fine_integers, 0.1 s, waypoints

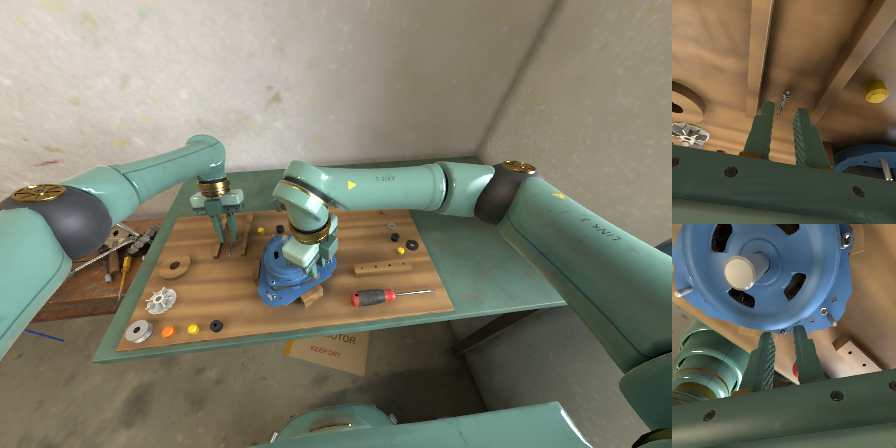R 412 7 101, -1 0 -100, 81 -58 -1, 20. L 561 237 47, -42 0 -91, 3 -100 -1, 21. Base. Camera 164 -9 522, 65 -7 -75, -11 -99 0
41151,679,10119,-27908,-14377,132,2049,56115,23653,4735,-30617,-434,6810,2091,0,0,0

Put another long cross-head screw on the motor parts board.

41097,762,9011,-27851,-14407,96,2049,54316,24891,9489,-30709,-2373,5903,2091,23,-22,-1
